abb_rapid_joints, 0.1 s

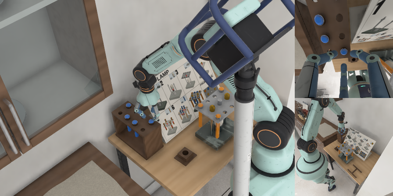R joints -22 32 100 -2 44 143, 476 190 976, 0 0 -100, -50 -87 0, 39, tips 0 -27 147, 24 13 147, -24 14 147. Torso joints 320. Base. Camera -539 819 2231, 61 -38 -70, -59 -80 -9
MoveAbsJ [-21.8,32.2,99.7,-2.2,44.4,143.3], vmax, fine, tool0;
g_MoveTo 38.6;
Set_thumb [0.0,-27.1,146.9];
Set_index [23.5,13.4,146.9];
Set_middle [-24.0,13.8,147.0];
Set_torso [319.8];
Set_base [0.0,0.0,0.0];

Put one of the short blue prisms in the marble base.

MoveAbsJ [-21.7,32.3,99.9,-2.1,43.9,143.1], vmax, fine, tool0;
g_MoveTo 38.8;
Set_index [23.2,13.5,146.2];
Set_middle [-23.8,13.8,147.0];
Set_base [-0.1,0.0,0.0];
